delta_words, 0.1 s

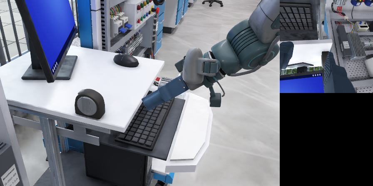R 37 325 497, -75 65 12, -40 -31 -86, 70. Camera 512, 2 52 86, 100 -4 0

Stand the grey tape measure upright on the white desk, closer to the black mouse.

R left 46 up 15 near 8 tipaway 7 ccw 4 tipright 6
